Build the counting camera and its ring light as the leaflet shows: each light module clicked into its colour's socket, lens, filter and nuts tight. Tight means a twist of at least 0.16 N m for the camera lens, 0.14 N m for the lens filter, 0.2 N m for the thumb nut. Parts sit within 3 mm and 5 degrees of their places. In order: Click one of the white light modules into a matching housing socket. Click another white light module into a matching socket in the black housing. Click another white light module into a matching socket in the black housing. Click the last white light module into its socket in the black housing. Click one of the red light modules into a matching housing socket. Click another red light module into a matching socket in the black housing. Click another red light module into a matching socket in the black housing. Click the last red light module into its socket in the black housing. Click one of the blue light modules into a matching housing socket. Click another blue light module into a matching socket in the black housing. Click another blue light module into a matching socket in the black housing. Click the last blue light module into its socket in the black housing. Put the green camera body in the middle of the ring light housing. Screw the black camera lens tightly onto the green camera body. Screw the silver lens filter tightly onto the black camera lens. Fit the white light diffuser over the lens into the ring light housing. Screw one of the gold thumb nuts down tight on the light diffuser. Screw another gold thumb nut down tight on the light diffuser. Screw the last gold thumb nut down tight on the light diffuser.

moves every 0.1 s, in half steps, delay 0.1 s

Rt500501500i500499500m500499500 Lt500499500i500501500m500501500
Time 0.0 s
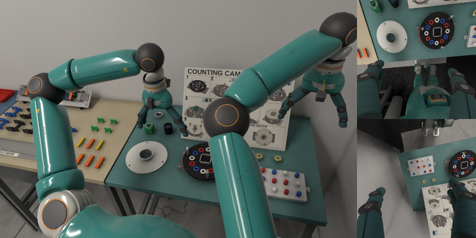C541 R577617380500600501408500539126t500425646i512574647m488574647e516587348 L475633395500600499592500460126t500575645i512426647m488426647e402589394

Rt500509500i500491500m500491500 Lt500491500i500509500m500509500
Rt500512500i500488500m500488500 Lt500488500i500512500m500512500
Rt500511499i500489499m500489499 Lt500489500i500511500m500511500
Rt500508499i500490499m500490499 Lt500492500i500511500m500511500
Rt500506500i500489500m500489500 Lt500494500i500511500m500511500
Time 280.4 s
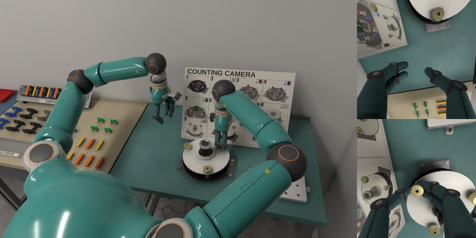C541 R524677419500600500473500404020t500480646i512517646m488519646e553626350 L471663443500600500450500414033t500526645i512475647m488475647e399619451

R497500499500436500500t500497500i500503500m500504500
R498500501500410500500t500495500i500507500m500504500
R498500501500394500500i500507500
R500500500500390500500i500504500
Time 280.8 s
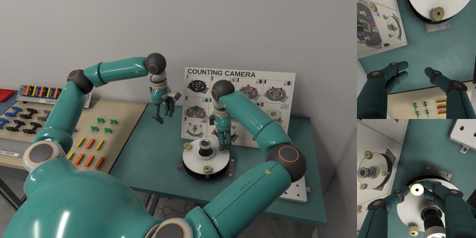C541 R523677419500600500533500406030t500475646i512523647m488523646e553627350 L471663443500600500450500414033t500526645i512475647m488475647e398619451

R499500498500390500500
R499500498500390500500
R499500498499418498500
R500500500499462498500
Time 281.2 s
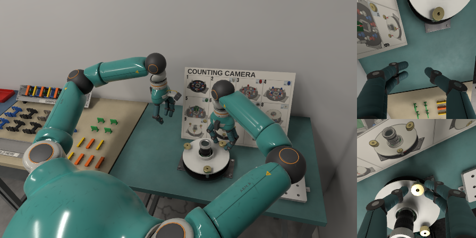C541 R523677418500600500588500453032t500475646i512524647m488524646e553629350 L471663443500600500450500414033t500526645i512475647m488475647e399619451

hold
hold
Rt500502500i500499500
Rt500506500i500495500m500495500
hold
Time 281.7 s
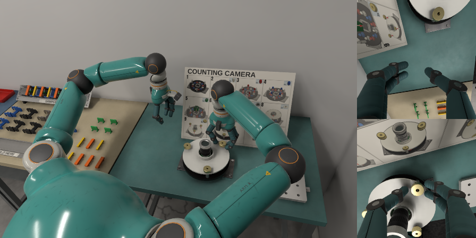C541 R523677418500600500590499456029t500477646i512523647m488523646e553629350 L471663443500600500450500414033t500526645i512475647m488475647e399619451

Rt500506500i500495500m500495500
Rt500506500i500495500m500495500
Rt500503500i500495500m500495500
Rt500506498i500495499m500496499
Rt500516493i500488495m500489496
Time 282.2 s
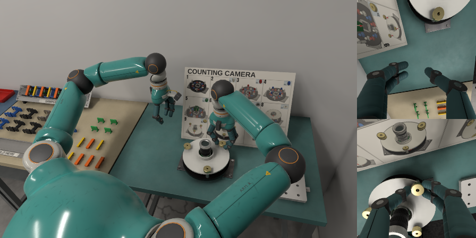C541 R523677418500600500590499456018t500482646i512518647m488517647e553629350 L471663443500600500450500414033t500526645i512475647m488475647e399619451

Rt500525487i500481491m500482492
R500500500500508500500t500526486i500480491m500481491
R500498500501520502500t500526487i500479492m500481492
R500498500501534502500
R500498500500550500500
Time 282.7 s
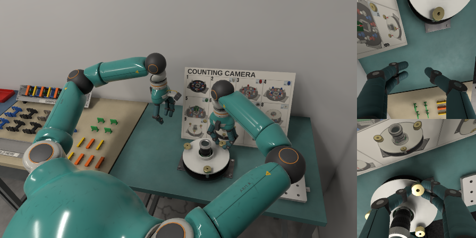C541 R523677419500600500583500444016t500484645i512517646m488516646e553629350 L471663443500600500450500414033t500526645i512475647m488475647e399619451

R500498500500548500500e498490501
R499500498500534500500
R498500497500524500500
R498500497500522500500
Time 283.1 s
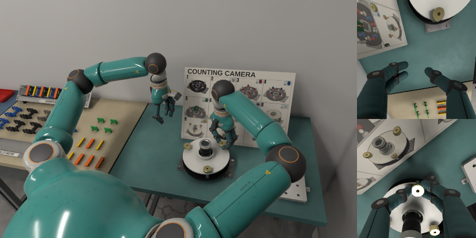C541 R524677419500600500565500424016t500484645i512516646m488517646e553628350 L471663443500600500450500414033t500526645i512475647m488475647e398619451

R499500498500522500500
R500500500500496500500
hold
hold
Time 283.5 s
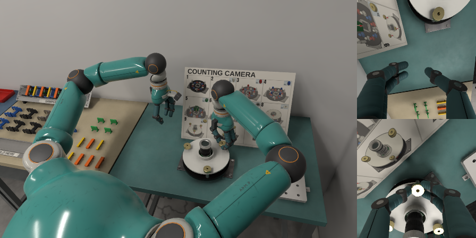C541 R523677419500600500564500423016t500484645i512516646m488517646e553628350 L471663443500600500450500414033t500526645i512475647m488475647e398619451

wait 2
R500500500500500500500t500518492i500486495m500485495
Rt500505498i500496499m500495499
Rt500499500i500501500m500501500
R500496500t500498500i500502500m500502500
R502484499t500497500i500503500m500503500
R507470493t500496500i500504500m500504500
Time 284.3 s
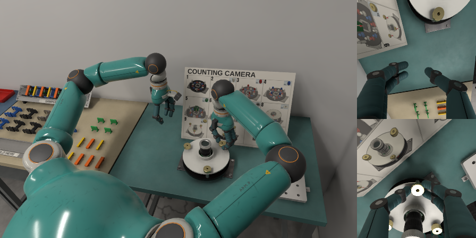C541 R524675419500600500564500423022t500480645i512519647m488520647e553627350 L471663443500600500450500414033t500526645i512475647m488475647e399619451

R528462478t500489500i500510500m500510500
R550462459t500491500m500508500
R568466443
R579474434
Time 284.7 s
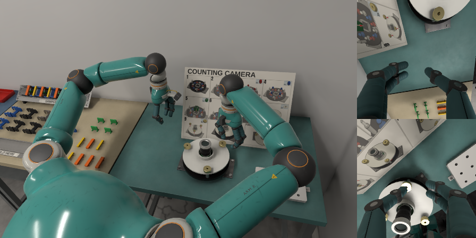C541 R533668411500600501564500423040t500471645i512528647m488528647e558624341 L471663443500600500450500414033t500526645i512475647m488475647e398619451

R580478436498500501500
R573480440
R557484455
R536490471
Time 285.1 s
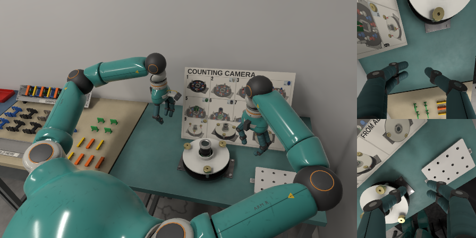C541 R549663399500600500564501423041t500470645i512529647m488529647e563622327 L471663443500600500450500414033t500526645i512475647m488475647e398619451

R518496487
hold
R500500500
hold
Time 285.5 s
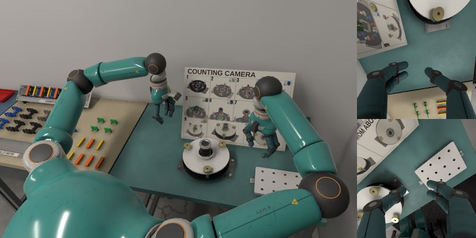C541 R551663397500600500564500423042t500470645i512529647m488529647e563622325 L471663443500600500450500414033t500526645i512475647m488475647e398619451

hold
R500500500
hold
hold
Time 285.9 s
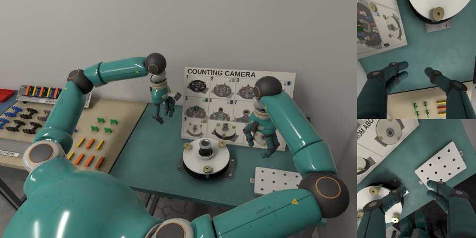C541 R551663397500600500564500423042t500470645i512529647m488529647e563622325 L471663443500600500450500414033t500526645i512475647m488475647e399619451

hold
hold
hold
hold
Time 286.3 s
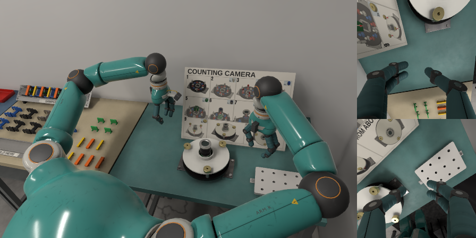C541 R551663397500600500564500423042t500470645i512529647m488529647e563622325 L471663443500600500450500414033t500526645i512475647m488475647e399619451

done
